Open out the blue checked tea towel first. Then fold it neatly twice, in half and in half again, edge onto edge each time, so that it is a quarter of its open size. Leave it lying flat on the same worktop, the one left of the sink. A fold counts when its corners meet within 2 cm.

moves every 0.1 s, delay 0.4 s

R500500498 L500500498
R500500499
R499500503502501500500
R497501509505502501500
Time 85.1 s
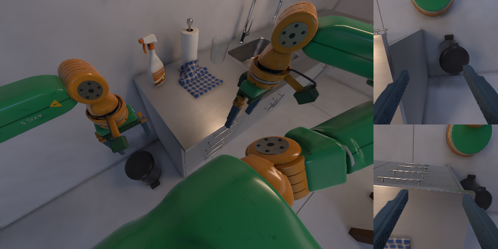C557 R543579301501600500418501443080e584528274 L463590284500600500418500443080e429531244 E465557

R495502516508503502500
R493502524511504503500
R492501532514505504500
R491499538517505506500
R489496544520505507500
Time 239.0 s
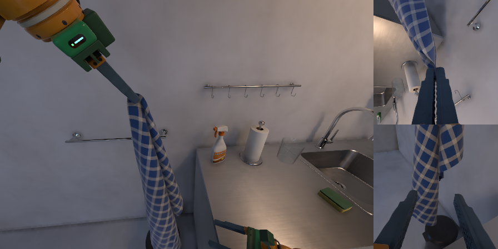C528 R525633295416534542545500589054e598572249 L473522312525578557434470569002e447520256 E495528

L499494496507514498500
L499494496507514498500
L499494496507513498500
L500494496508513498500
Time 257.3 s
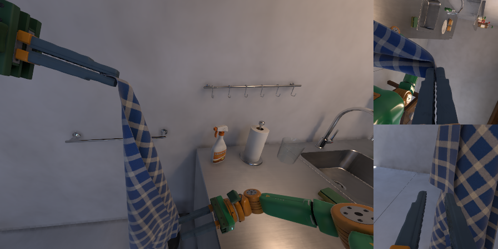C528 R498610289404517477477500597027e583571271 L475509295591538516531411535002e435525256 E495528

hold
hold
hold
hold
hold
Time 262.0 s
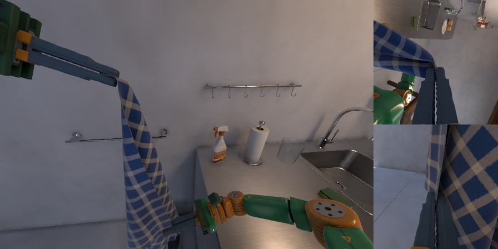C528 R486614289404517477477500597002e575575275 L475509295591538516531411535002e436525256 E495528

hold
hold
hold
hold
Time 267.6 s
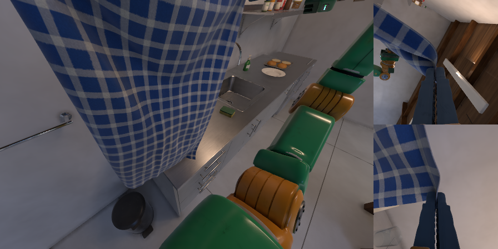C545 R539497345427512568520410537002e569538296 L461472280567481572448419527002e421531218 E458545

R535478501509520493500e495489497 L533502497499504498500
R534480500508520493500e493489498 L534503496499504498500
R532481500507520493500 L534503496498504499500
R530483500506519493500 L532503496498504499500
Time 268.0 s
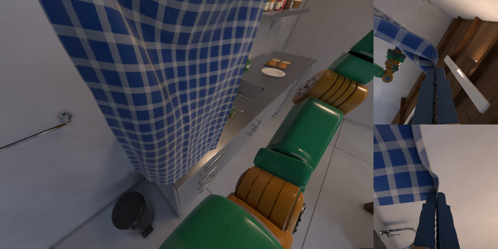C545 R552487348448505585520404518002e566532295 L472473282569481570447421531002e422530219 E458545

R528484499506517493500 L530503497499504499500
R525486499505515494500 L525502497499503499500
R521488499503512495500e496494498 L521501497499502499500
R512493498502508497500e496496501 L512501497
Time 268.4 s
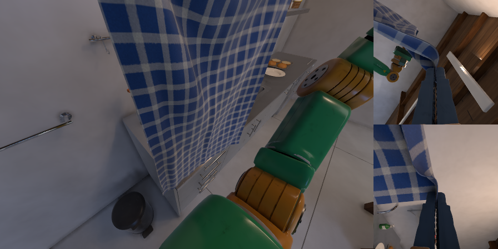C545 R566480350472501596513401504002e564527293 L486474282572481566447423536002e423529221 E458545

R504497498
hold
hold
hold
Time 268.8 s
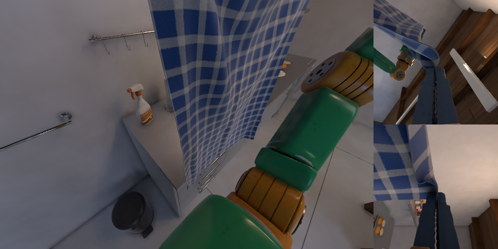C545 R575475350491497600504400498002e563524291 L496475281574481564447425539002e426526223 E458545

hold
R500499496
hold
hold
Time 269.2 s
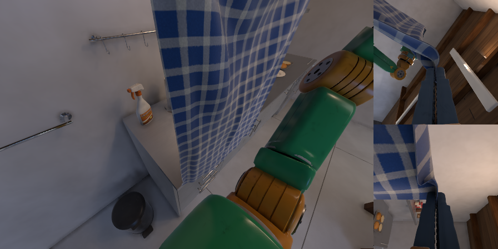C545 R576475350493497600504400497002e563524292 L496475281574481564447425539002e426526223 E458545

hold
hold
hold
hold
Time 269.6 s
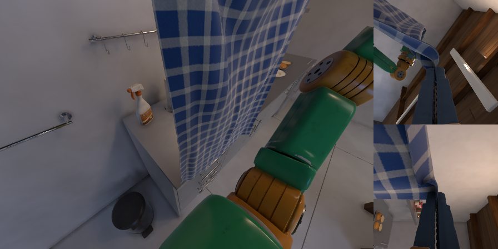C545 R576475350493497600504400497002e563524292 L497475281574481564447425539002e426526223 E458545

hold
hold
hold
hold
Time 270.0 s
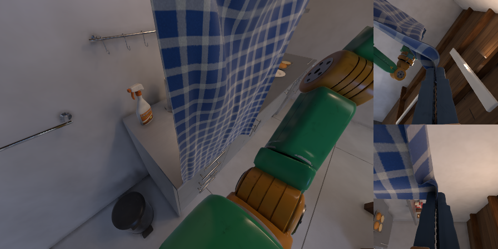C545 R575475350493497600504400497002e563524292 L497475281574481564447425539002e426526223 E458545

hold
hold
hold
hold
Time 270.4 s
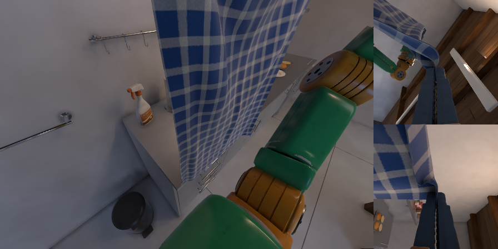C545 R575475350493497600504400497002e563524292 L497475281574481564447425539002e426526223 E458545

hold
hold
hold
hold
hold
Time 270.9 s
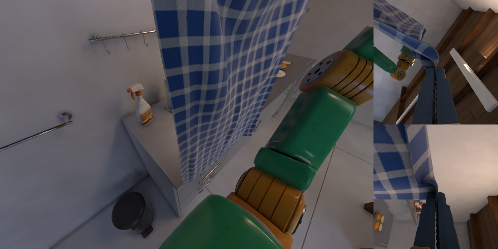C545 R575475350493497600504400497002e563524292 L497475281574481564447425539002e426526223 E458545

hold
hold
hold
R503509494 L502510495498502500500
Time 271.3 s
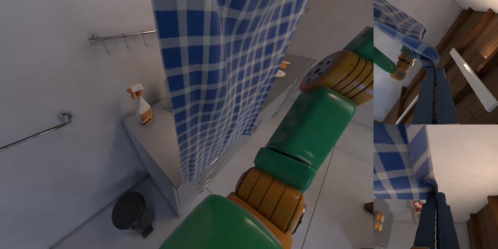C545 R575475350493497600504400497002e563524292 L497475281574481564447425539002e426526223 E458545

R506520492499500500500 L505520492496503501500
R508528492497500500500 L506528491495503502500
R507531493496499499500 L506531492495503503500e491509494
R503536496496499499500 L503535495496502504500
R499540499496499500500 L500539497496500505500
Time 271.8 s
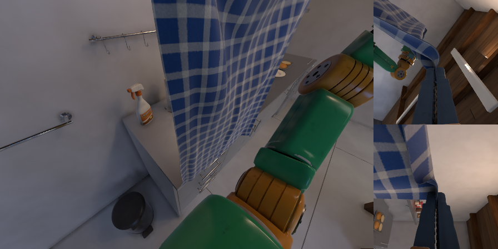C545 R576477349493496600504400497002e564525292 L497478281575482563448425541002e426527223 E458545

R497541502495499500500 L497541500496499505500
R496539503494499500500 L496539501496498505500
R495529504 L496529502497498504500
R494518504497499499500 L496517503498497502500
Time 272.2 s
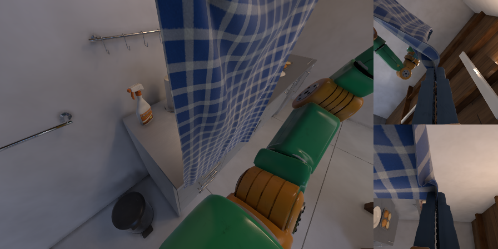C545 R578491347493500600503400500002e568536295 L499491279578489562452426547002e421531221 E458545

R491508507499499499500 L492507507499496502500
R487502511 L488502510501495502500
R483500515501498499500 L484500514501494502500
R481500517502497499500 L482500518502492501500
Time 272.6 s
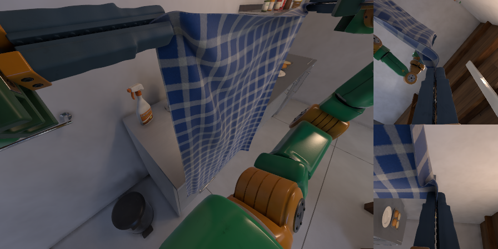C545 R577504349493506600503400506002e574549293 L497505280576496565454426549002e418537218 E458545

R481499518502498499500 L481500519502492502500
R482499517502498499500 L482499517502492502500e500497499
R484499514502498499500 L484499514502493502500e501496499
R487499511502498499500 L487500511502494502500e501498500
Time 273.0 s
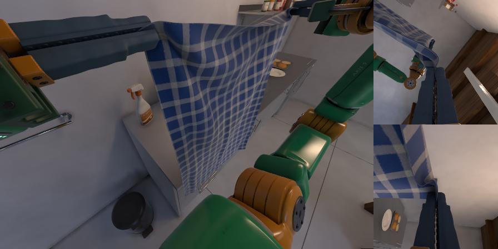C545 R571506355491506599502400506002e574552293 L492506286571497570453424545002e417538217 E458545

R493499505 L492500506e501499501
L497499501
R500499498
hold
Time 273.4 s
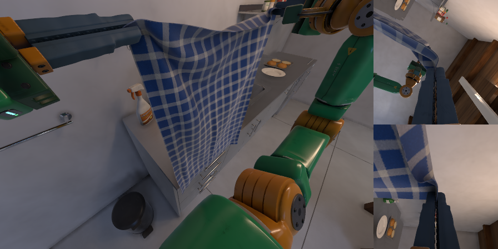C545 R564506362489504599500400504002e575552292 L485506293564497577451422538002e417537217 E458545

hold
hold
hold
hold
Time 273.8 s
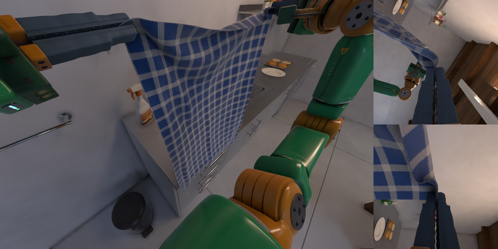C545 R563506364488503599500400503002e574552293 L484506295562497578450421536002e418537217 E458545

hold
hold
hold
hold
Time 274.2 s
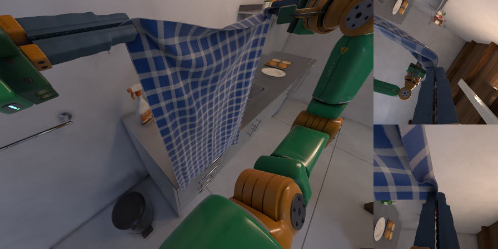C545 R563506364489503599500400503002e574552293 L484506295562497578450421536002e418537217 E458545

hold
hold
hold
hold
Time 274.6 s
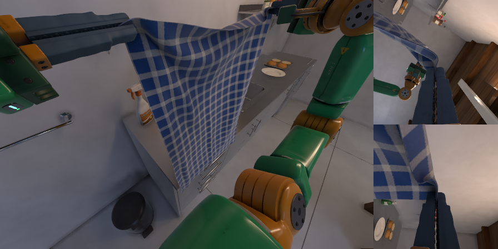C545 R563506364489503599500400503002e574552293 L484506295562497578450421536002e417537217 E458545

hold
hold
hold
hold
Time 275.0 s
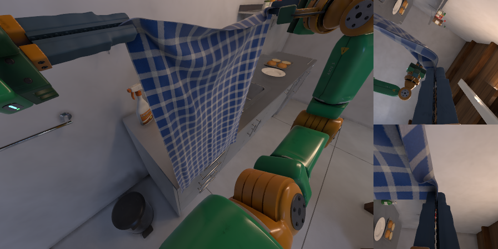C545 R563506364489503599500400503002e574552293 L484506295562497578450421536002e418537217 E458545

hold
hold
hold
hold
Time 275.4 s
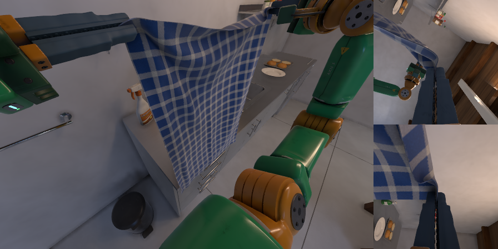C545 R563506364489503599500400503002e574552293 L484506295562497578450421536002e418537217 E458545

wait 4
R500498492 L499498491500501499500
R499496485 L499496485
R499494480 L498495480499502499500
R499493479 L498494478499503499500
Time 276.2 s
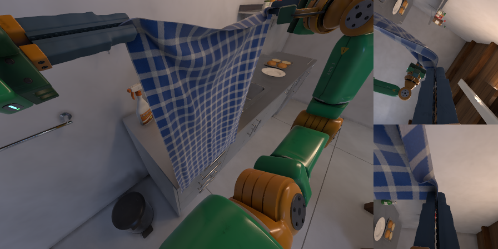C545 R563506364489503599500400503002e574552293 L484506295562497578450421536002e418537217 E458545

R499493480 L498494479499503499500
R498494483 L499494483499503499500
R498495489 L498495488
R498495494 L497496493
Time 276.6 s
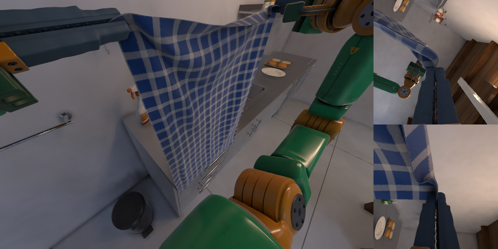C545 R563504358488503599500400503002e574552293 L483504289564497577450422538002e416537214 E458545

R497495497 L496496497501499500500
R495495499500499500500 L495495499501498500500
R494496501500498500500 L494495501501496501500
R493496502501498499500 L493496502502495501500
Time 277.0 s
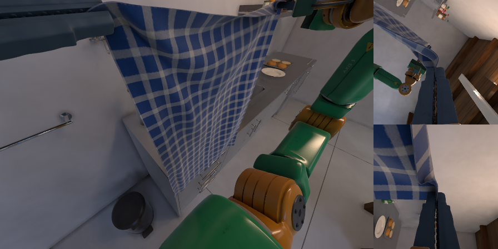C545 R562502353488503599500400503002e574550294 L483502284566497575451423541002e415538212 E458545

R493498504501498499500 L493498504502495502500
R492499506500498500500 L492500506502495502500
R490501509500498500500 L490501509502495503500
R488502512500498500500 L487502512503494503500
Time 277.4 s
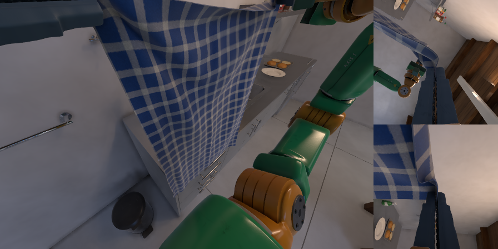C545 R560500354487504599500400504002e572548295 L481500285563497578450422538002e415537211 E458545

R487502514 L486503514503494504500
R486502514501498500500 L486504514503493504500
R487502512 L487503512502494503500
R490502510 L489502509502495503500
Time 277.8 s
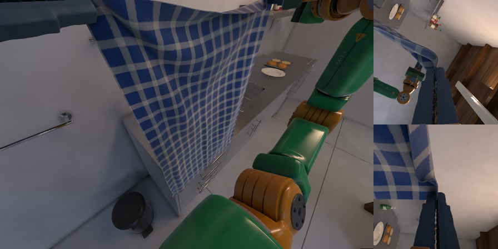C545 R557500358484504599499400504002e572547295 L477501288558497582450419532002e416536211 E458545

R495501504 L494501505
hold
R500499497500499500500 L500500497
hold
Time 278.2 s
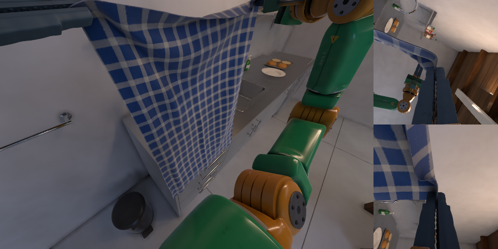C545 R551502364483503598499400503002e572548296 L471502295551497586452416525002e416536212 E458545

hold
hold
hold
R499500499
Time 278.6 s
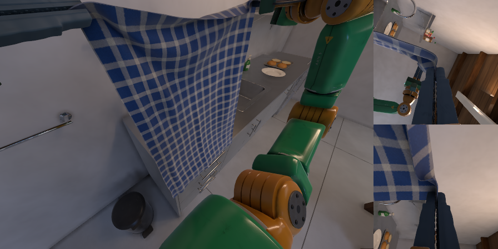C545 R551502366482503598499400503002e571548296 L470502296549497587452415524002e416536212 E458545

hold
hold
hold
hold
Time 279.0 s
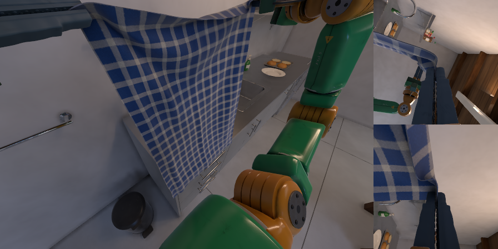C545 R550502366482503598499400503002e571548296 L470502296549497587452415524002e416537212 E458545

hold
hold
hold
hold
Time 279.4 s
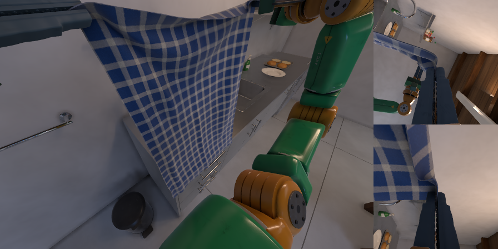C545 R550502366482503598499400503002e571548296 L470502296549497587452415524002e416536212 E458545

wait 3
R494508506 L495509505501497503500
R488518514499500500500 L489519514501494505500
R484526520498500500500 L485526520500491507500e499503501
R483530523 L483529522500490508500
R482531524498499499500 L483531522500490508500
